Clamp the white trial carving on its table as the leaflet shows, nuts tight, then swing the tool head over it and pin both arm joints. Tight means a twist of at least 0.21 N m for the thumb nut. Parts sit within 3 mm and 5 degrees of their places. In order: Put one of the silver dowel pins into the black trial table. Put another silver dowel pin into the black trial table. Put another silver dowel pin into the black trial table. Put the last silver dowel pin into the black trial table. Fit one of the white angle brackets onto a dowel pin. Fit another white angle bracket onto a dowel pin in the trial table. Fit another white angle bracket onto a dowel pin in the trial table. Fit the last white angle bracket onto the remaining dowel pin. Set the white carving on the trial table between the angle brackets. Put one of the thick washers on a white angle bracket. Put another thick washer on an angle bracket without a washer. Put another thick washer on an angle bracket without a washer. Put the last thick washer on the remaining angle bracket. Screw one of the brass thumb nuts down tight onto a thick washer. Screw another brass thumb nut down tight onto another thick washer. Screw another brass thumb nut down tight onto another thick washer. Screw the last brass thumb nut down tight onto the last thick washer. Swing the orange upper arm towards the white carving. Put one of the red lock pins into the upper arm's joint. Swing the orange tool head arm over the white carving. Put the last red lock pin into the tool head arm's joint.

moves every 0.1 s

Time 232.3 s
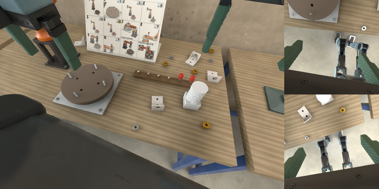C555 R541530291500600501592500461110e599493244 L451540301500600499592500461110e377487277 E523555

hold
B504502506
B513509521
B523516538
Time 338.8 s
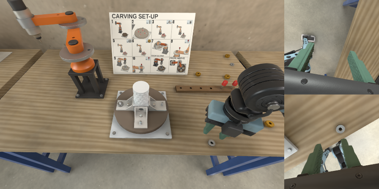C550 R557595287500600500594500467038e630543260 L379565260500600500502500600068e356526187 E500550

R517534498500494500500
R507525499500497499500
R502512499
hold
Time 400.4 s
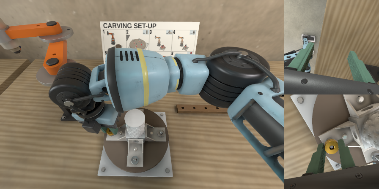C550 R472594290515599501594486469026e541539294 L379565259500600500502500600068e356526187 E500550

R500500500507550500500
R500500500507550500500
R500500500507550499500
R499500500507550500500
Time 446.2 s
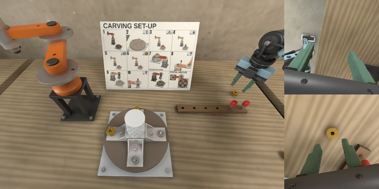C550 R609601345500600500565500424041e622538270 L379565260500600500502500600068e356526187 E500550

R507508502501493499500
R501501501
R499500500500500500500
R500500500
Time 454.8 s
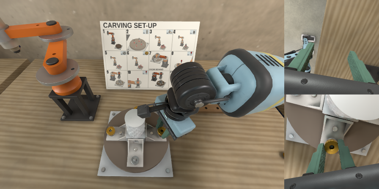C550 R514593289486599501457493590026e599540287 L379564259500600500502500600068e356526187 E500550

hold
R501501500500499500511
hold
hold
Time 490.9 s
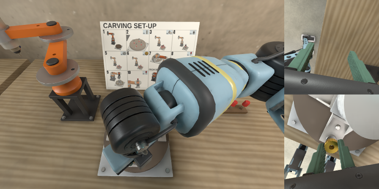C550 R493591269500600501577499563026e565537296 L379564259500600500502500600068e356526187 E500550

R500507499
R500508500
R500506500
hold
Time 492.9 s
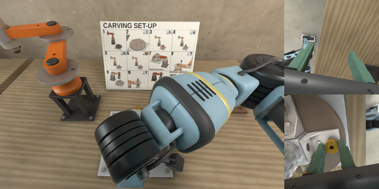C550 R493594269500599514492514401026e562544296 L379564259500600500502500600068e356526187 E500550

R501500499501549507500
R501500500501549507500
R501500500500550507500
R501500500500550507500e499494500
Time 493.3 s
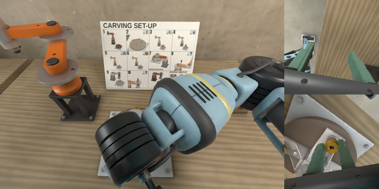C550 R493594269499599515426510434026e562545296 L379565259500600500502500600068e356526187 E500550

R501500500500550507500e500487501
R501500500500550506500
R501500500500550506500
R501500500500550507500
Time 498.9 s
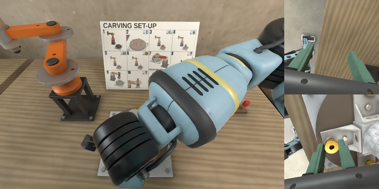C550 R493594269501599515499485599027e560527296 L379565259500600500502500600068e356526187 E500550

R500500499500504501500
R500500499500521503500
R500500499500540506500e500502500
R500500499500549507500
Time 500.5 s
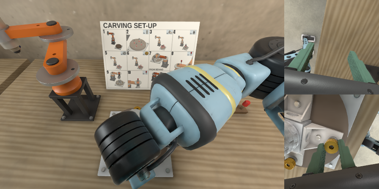C550 R493594269500599514539513409026e561535296 L379564259500600500502500600068e356526187 E500550

R501500500501551507500e499504500
R501500499501551507500
R501500499500551507500
R501501499500550507500
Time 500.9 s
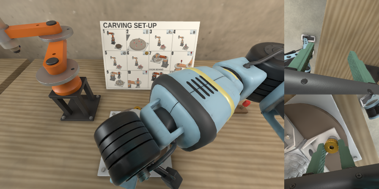C550 R493594269500599514462513408026e561538296 L379564259500600500502500600068e356526187 E500550

R501501500501550507500
R501501500501550507500
R501501500500551507500e501505500
R501501500500551507500
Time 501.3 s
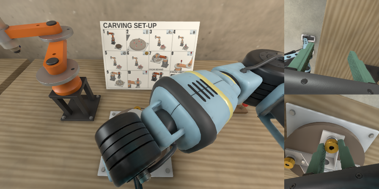C550 R493594269500599515408506461026e562541296 L379564259500600500502500600068e356526187 E500550

R501500500500551507500
R501500500500550507500
R501500500500551507500
R501500500500551507500
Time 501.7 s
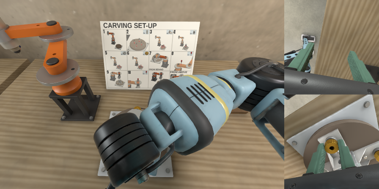C550 R493594269501599515407495536026e561546296 L379564259500600500502500600068e356526187 E500550

R501500500500547507500
R501499500500529505500
R501500500501510502500
hold
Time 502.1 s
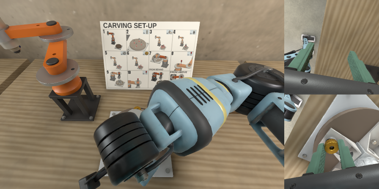C550 R493594269501599515426491566026e561549296 L379564259500600500502500600068e356526187 E500550

hold
R501500500500500500511
hold
hold
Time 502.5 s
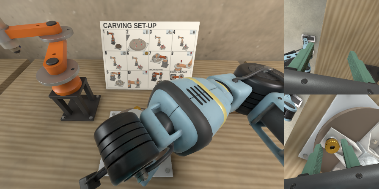C550 R493594269501599515426491567037e561549296 L379564259500600500502500600068e356526187 E500550

hold
R500499500501496500500
R500499500500478497500e501491501
R500500500500459494500
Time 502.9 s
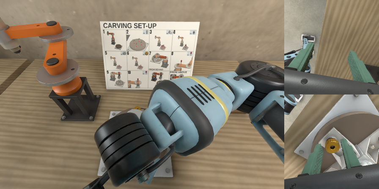C550 R493594269501599515412493548037e561548296 L379565260500600500502500600068e356526187 E500550

R500500500500451493500
R500500500500449493500
R500500500500449493500
R500500500500449493500
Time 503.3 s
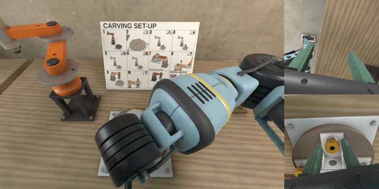C550 R493594269500599515404504473037e561544296 L379565259500600500502500600068e356526187 E500550

R500500500500449493500
R500500500500449493500e499489500
R500500500500449493500
R500500500500449492500
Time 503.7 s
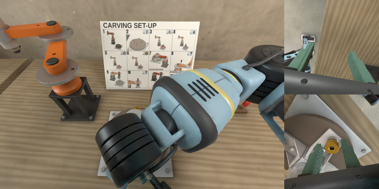C550 R493594269500599515452513413037e562539296 L379564259500600500502500600068e356526187 E500550

R500500500500450492500
R499500500500449493500
R500500500499449493500
R500500500499449493500e499490499
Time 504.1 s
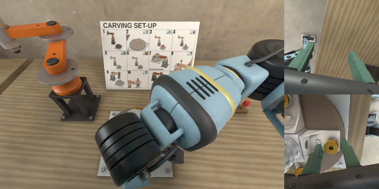C550 R493594269500599515527514405037e561536296 L379564259500600500502500600068e356526187 E500550

R500500500500449493500
R500500500500449493500
R500500500500449493500
R500499500500450493500
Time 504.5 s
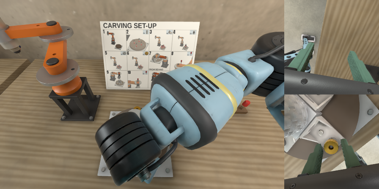C550 R493594269500599515587507452037e561533296 L379564259500600500502500600068e356526187 E500550

R500500500500449493500
R500500500500449492500
R500500500500449492500e499491500
R500500500500449493500
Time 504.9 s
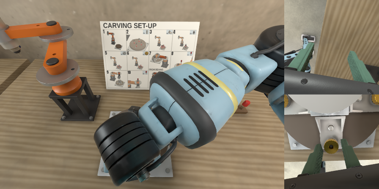C550 R493594269500599515596496527037e561530296 L379564259500600500502500600068e356526187 E500550

R500500500500450493500
R500500500500449493500
R500500500500449493500
R500500500500449492500
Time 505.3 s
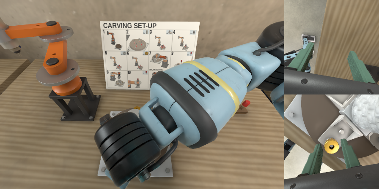C550 R493594269500599515548487586037e561528296 L379564259500600500502500600068e356526187 E500550

R500500500500449492500
R500500500500453493500e498493499
R500500500500471496500
hold
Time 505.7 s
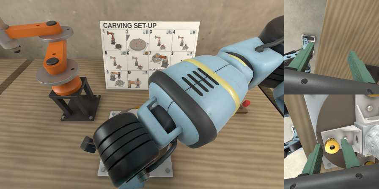C550 R493594269501599515495485599037e560526296 L379564259500600500502500600068e356526187 E500550

R500500500500499500500
hold
R500500500500500500463
hold
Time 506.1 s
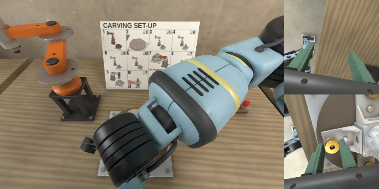C550 R493594269501599515495485599027e560526296 L379564259500600500502500600068e356526187 E500550

hold
hold
R500500499500504501500
R500500499500522503500
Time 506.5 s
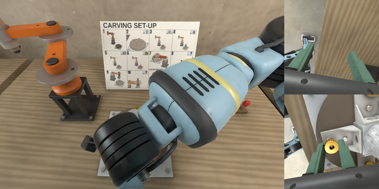C550 R493594269500599515501485599027e560526296 L379564259500600500502500600068e356526187 E500550

R500500499500541506500
R500500499500549507500
R500500499500551507500
R500500499500551507500e502502501
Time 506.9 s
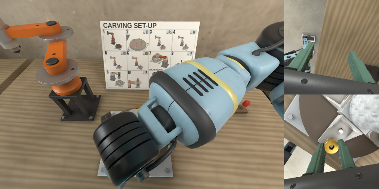C550 R493594269501599515569489572026e560529296 L379564259500600500502500600068e356526187 E500550

R500500500500551508500
R500500500500551508500
R501500500500552507500
R501501500500552507500
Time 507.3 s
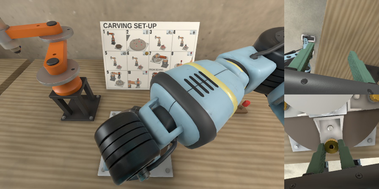C550 R493594269500599514600499502026e561531296 L379565259500600500502500600068e356526187 E500550

R500501500500551507500e499505500
R500500500500551508500
R501500500500551508500
R501500500501551508500
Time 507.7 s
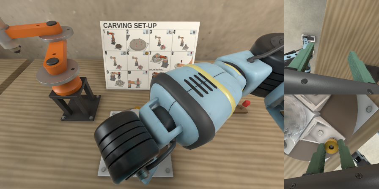C550 R493594269500599514572509432026e561533296 L379564259500600500502500600068e356526187 E500550

R501500500501551508500e501504500
R501500500501550508500
R501500500501551507500
R501500499500551507500
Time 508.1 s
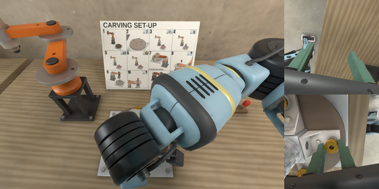C550 R493594269500599515503515401027e561536296 L379564259500600500502500600068e356526187 E500550

R501500499500551507500
R501500499501551507500
R501500500501551507500e498505499
R501500500500551507500
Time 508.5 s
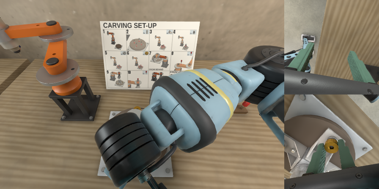C550 R493594269500599515431511428026e561540296 L379564259500600500502500600068e356526187 E500550

R501501500500551507500
R501501500500551507500
R501501500500551507500
R501500500500551507500e498507499
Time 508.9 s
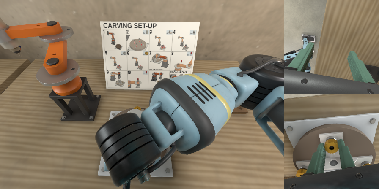C550 R493594269500599515400500498026e562544296 L379565259500600500502500600068e356526187 E500550

R501500500500551507500
R501500500500551507500
R501500500500547507500
R501500500501529505500
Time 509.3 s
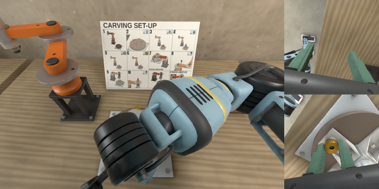C550 R493594269501599515423491563026e561548296 L379564259500600500502500600068e356526187 E500550

R501500500501511502500
hold
hold
R501500500500499500511
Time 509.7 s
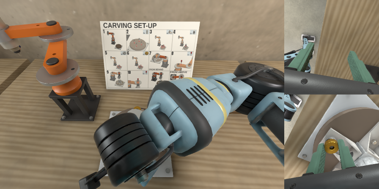C550 R493594269501599515426490566026e561549296 L379564259500600500502500600068e356526187 E500550

hold
hold
hold
R500500500500496500500
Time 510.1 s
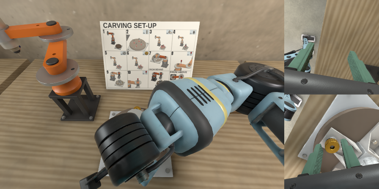C550 R493594269501599515425491565037e561549296 L379564259500600500502500600068e356526187 E500550

R500500500500478497500
R500500500500459494500
R499499500500451493500e501486502
R500500500500450493500
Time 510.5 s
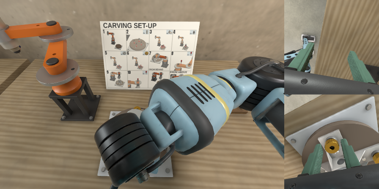C550 R493594269500599515401499511037e561545296 L379564259500600500502500600068e356526187 E500550

R500500500500449493500
R500500500500449493500
R500500500500449493500
R500500500500449493500
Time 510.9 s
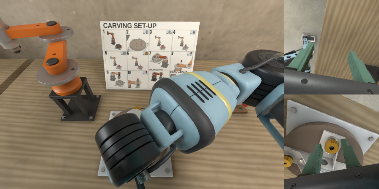C550 R493595269500599515422509438037e561541296 L379564259500600500502500600068e356526187 E500550

R500500500500449493500
R500500500500449493500e500488500
R500500500500449493500
R500499500500449492500
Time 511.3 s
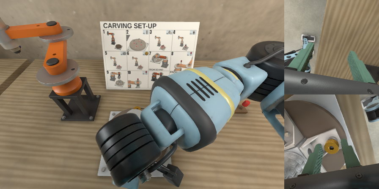C550 R493595269500599515489515402037e561537296 L379565259500600500502500600068e356526187 E500550

R500500500500449492500
R500500500500449493500
R500500500500449493500
R500500500500449493500
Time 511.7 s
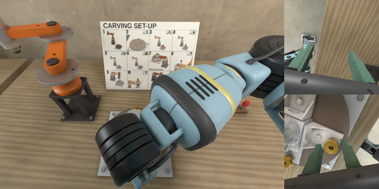C550 R493595269500599515563512423037e561534296 L379565259500600500502500600068e356526187 E500550

R500500500499449493500
R500500500500449492500e499491500
R500500500500450493500
R500500499500450493500
